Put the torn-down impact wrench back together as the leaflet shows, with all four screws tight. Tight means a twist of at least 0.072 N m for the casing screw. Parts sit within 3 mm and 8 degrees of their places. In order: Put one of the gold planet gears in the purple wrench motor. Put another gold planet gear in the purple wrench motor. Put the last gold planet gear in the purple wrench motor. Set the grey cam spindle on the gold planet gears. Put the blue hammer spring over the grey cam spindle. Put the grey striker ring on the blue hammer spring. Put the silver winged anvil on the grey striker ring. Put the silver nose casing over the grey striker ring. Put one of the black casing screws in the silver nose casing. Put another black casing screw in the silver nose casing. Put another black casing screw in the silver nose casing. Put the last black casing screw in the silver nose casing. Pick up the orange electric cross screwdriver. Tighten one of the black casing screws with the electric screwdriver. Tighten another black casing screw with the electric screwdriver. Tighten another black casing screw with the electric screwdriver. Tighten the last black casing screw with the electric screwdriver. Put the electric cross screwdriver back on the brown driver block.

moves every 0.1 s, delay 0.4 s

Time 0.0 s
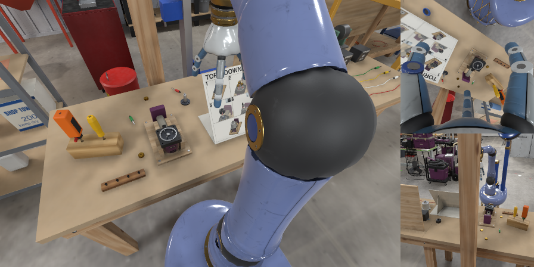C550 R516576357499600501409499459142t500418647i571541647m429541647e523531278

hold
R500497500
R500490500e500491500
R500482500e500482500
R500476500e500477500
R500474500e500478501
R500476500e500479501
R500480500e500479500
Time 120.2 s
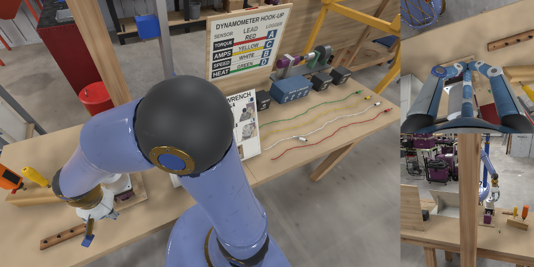C550 R432652295483598508408481534005t500491647i509506647m490506646e500535281

R495496526501500501500
R493505515
R493511507
R495509502
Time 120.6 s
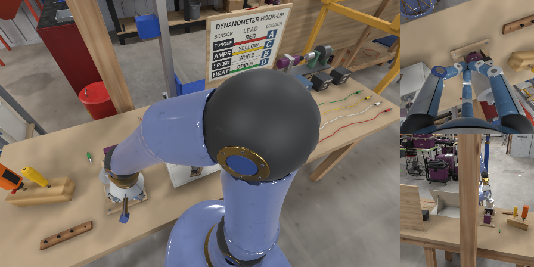C550 R445648309474596512410471533005t500491647i509506647m490506646e513532278

hold
R500500500t500503498m506496496
hold
hold
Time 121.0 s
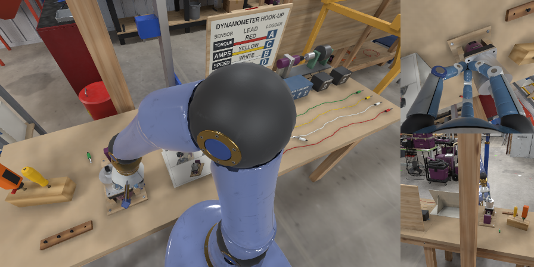C550 R443650316473596512410470533005t500491646i509506647m491507647e509533282

R500502501
R499504501
R498504501
R498503501
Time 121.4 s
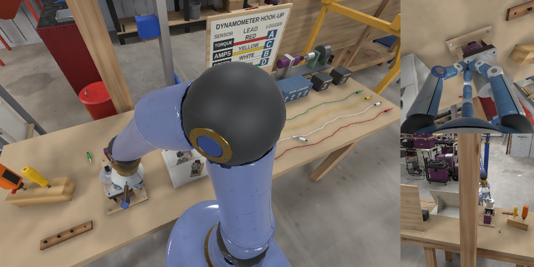C550 R442651317473595512410470532005t500491646i509506647m491506646e508533283

R499502501
R499502501
hold
hold
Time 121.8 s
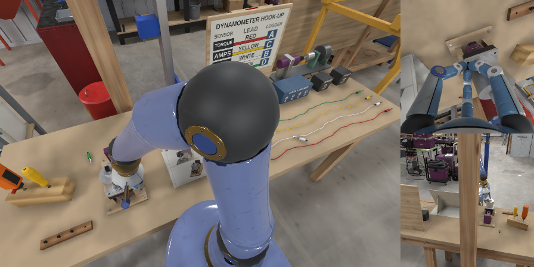C550 R442652317473595512410470533005t500490646i509506647m491506646e507533284

R501500500
hold
R501501500
R501501500
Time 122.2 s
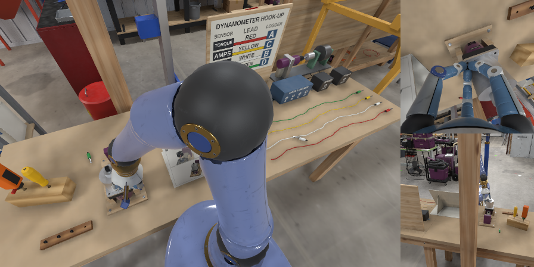C550 R441653317473595513410470532005t500490646i509506647m491506646e506534284

hold
R501500499
hold
R500501499
hold
